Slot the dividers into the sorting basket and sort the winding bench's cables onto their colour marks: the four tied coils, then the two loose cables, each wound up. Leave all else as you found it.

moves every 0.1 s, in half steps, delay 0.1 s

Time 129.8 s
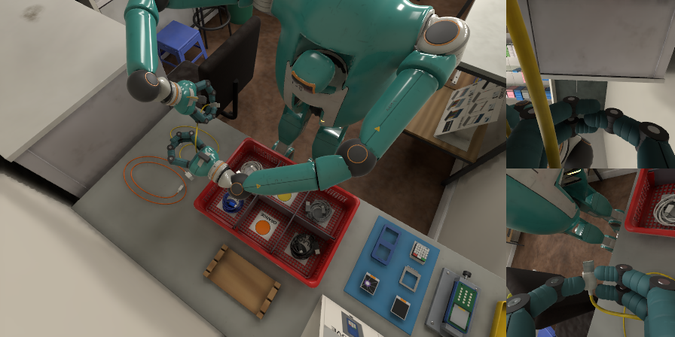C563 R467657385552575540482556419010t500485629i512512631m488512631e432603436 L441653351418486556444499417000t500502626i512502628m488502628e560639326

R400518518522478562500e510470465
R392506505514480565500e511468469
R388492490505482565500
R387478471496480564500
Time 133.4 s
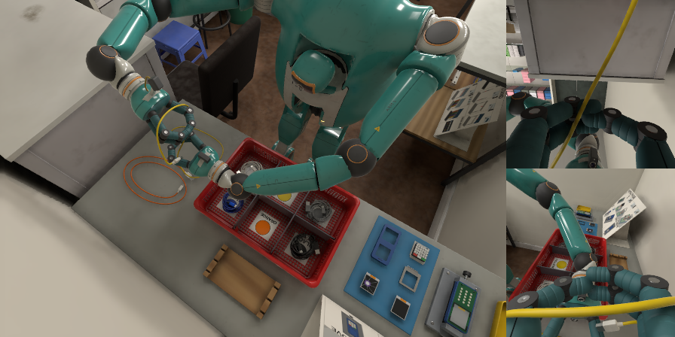C563 R461628337572547449455477414000t500494628i512503630m488504630e431611439 L441653351418486556443499418000t500500625i512503628m488503628e560639326

Ri500498499
Rm500498499
hold
hold
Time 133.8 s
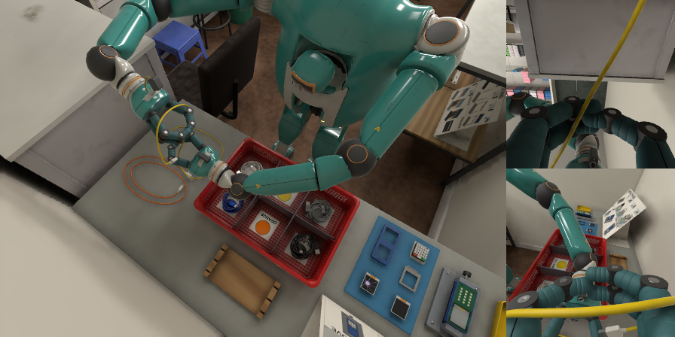C563 R461628337572547449455477414000t500494628i512503630m488503630e431611439 L441653351418486556443499418000t500500625i512503628m488503628e560639326

hold
hold
hold
hold
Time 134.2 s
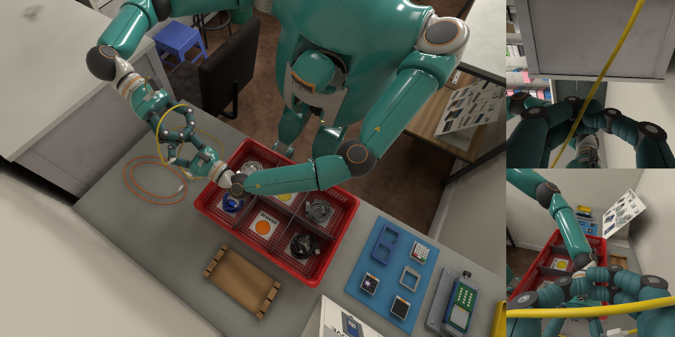C563 R461628337572547449455477414000t500494628i512503630m488503630e431611439 L441653351418486556443499418000t500500625i512503628m488503628e560639326

hold
hold
hold
hold
hold
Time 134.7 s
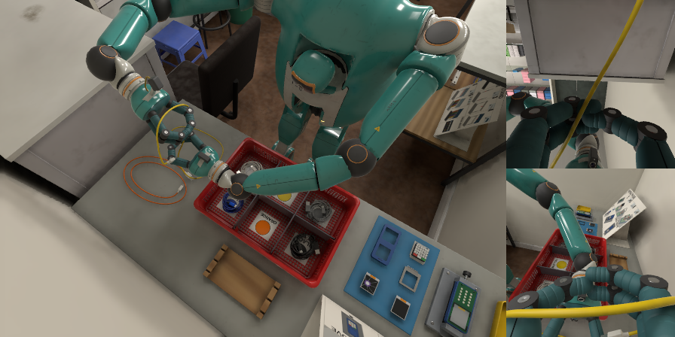C563 R461628337572547449455477414000t500494628i512503630m488503630e431611439 L441654351418486556443499418000t500500625i512503628m488503628e560639326

hold
hold
hold
hold
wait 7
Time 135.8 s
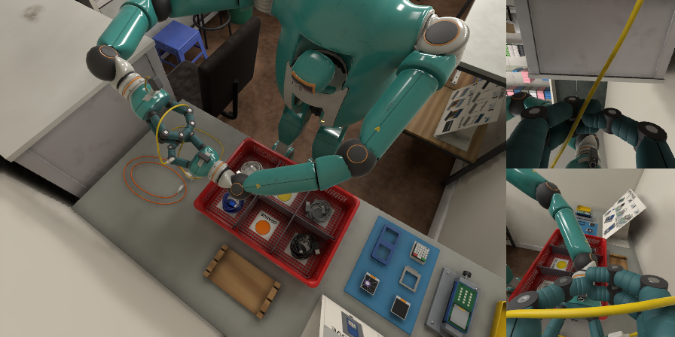C563 R461628337572547449455477414000t500494628i512503630m488503630e431611439 L441653351418486556443499418000t500500625i512503628m488503628e560639326

hold
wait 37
R500492500 L501500499t500492496i500508497m500508497
R501486501 L503502497t500513513i500483514m500483514
R501480501 L504502496t500543520i500456519m500455519
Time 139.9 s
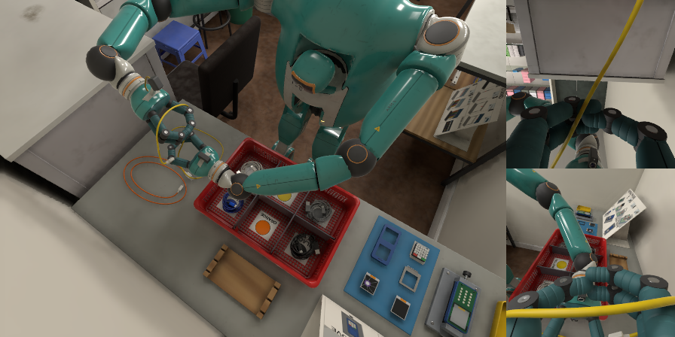C563 R461627337572547449455477414000t500494628i512503630m488503630e431611439 L441653351418486556443499418000t500500626i512503628m488503628e560639326

R501478499 L506502494t500554519i500445516m500445516
R500480500 L510502493t500554510i500452508m500452508
R500484500 L516504490t500532501i500467500m500467500
R500490500 L527504482
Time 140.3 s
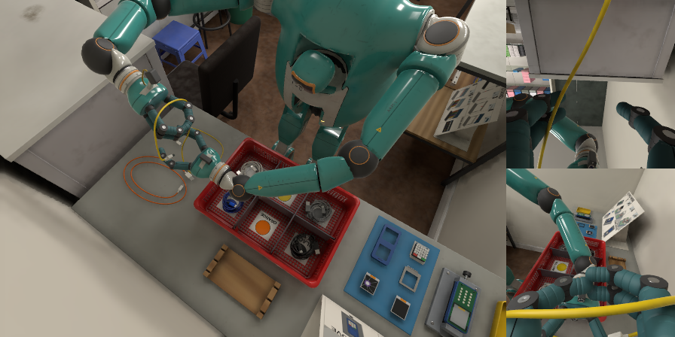C563 R462623337572547449455477414000t500494628i512503630m488503630e431609439 L443654350418486556443499418087t500554647i512450648m488450648e562639324

R499492499 L541506470
L558510459
R499500499501504499500 L571510452
R484508493506522494500 L578508448i500499500
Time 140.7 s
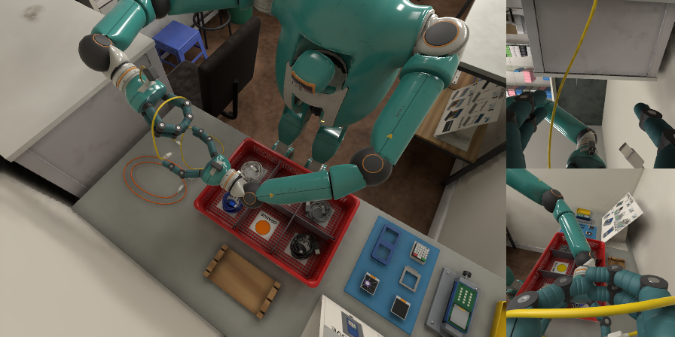C563 R461621337572547449455477414000t500494628i512503630m488503630e431609439 L451655344418486556444499417108t500563646i512438647m488438647e570640319

R468512484509542492500e496488538 L581506448
R459516481511552489500e496482544 L582504452
R456516479511556489500e498478541 L585500455e572484471
R456518479510560487500e501474535 L582498461e571482475
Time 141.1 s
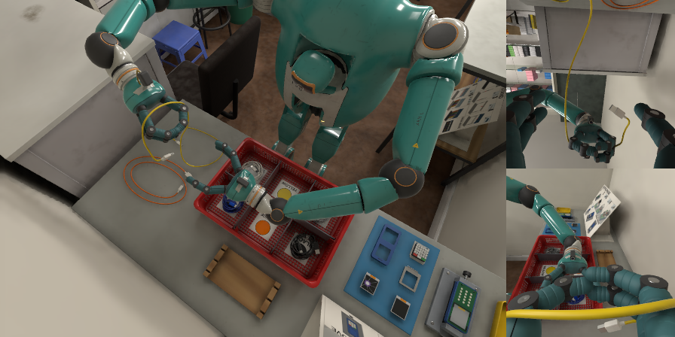C563 R455623334560547435433485427000t500494628i512503630m488503630e431606445 L468657333418486556444500417109t500564646i512437647m488437647e586640311

R458516477511560489500 L575492468
R458528480511560489500 L558498479
R459530481511556492500 L538496485
R465538490509550494500 L518498493
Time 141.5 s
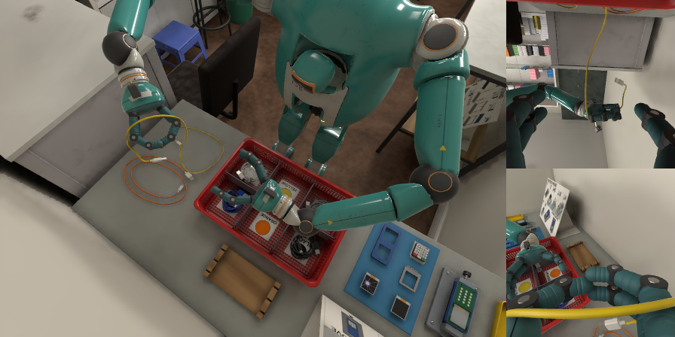C563 R445628328531549419407497463000t500494628i512503630m488503630e431600451 L484656326418486556444500417109t500564646i512437647m488437647e600636307

R470544496507542496500
R475548500506536497500 L500500500
R476550501507534499500
R477550503507534499500
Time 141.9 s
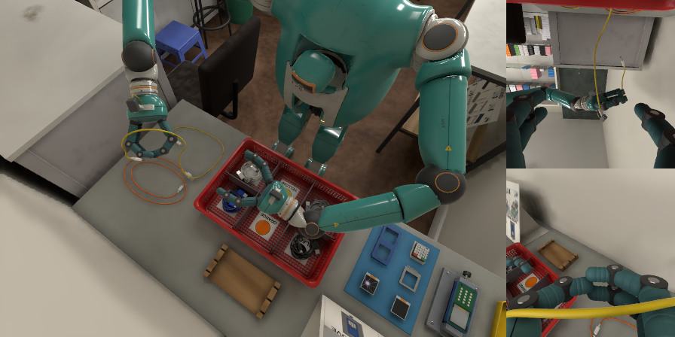C563 R438638327506553416400501494000t500494628i512503630m488503630e432593450 L487656325418486556443499418109t500564646i512437647m488437647e602636306

R475554500507538499500
R475556500506538500500
R473556501507538501500e497540475
R475556503508536500500e499534470
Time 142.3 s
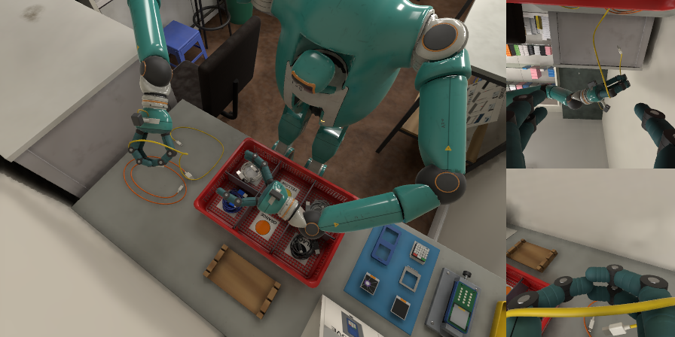C563 R433649327485557419402502519000t500494628i512503630m488503630e431599447 L487656325418486556443499418109t500564646i512437647m488437647e602636306

R479556501508530497500e500536472
R480560503508526497500e502550476 L500500500
R483560506510522496500e503560480
R487560507511518494500e504554482
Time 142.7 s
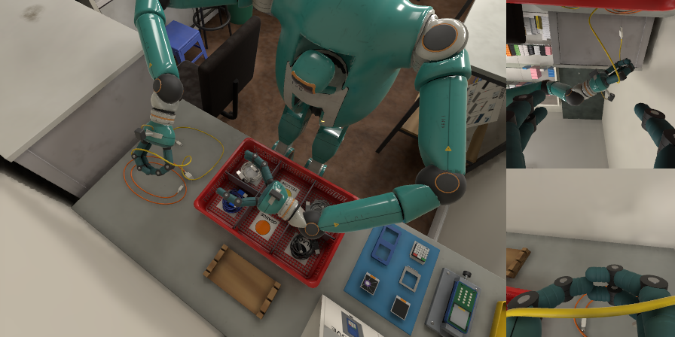C563 R427663328467563430410501543000t500494628i512503630m488503630e431611440 L487656325418486556443499418109t500564646i512437647m488437647e602636306

R490550504510514496500e506542483
R496532501506510497500e506530489
R499516501
R499504501
